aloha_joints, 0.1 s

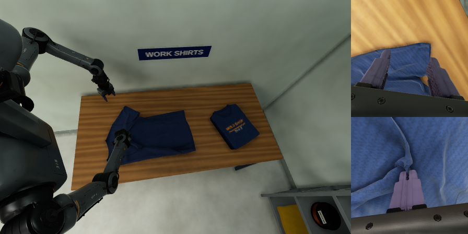R joints 19 -8 -65 48 -21 -50 67, 329 135 33, 9 18 -98, -28 95 15, 2. L joints 62 71 -101 101 -54 -15 43, 350 427 210, 0 0 -100, 95 31 0, 61. Torso joints 690. Base. Camera 352 -356 1271, 29 34 -89, 86 -51 8
[1.085, 1.246, -1.768, 1.764, -0.941, -0.263, 0.758, 0.64, 0.335, -0.146, -1.133, 0.835, -0.361, -0.869, 1.172, 0.03, 0.690, 0.000, 0.000, 0.000]

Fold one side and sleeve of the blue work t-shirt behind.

[1.085, 1.245, -1.768, 1.763, -0.941, -0.263, 0.758, 0.64, 0.351, -0.143, -1.166, 0.832, -0.367, -0.836, 1.211, 0.00, 0.690, 0.000, 0.000, 0.000]
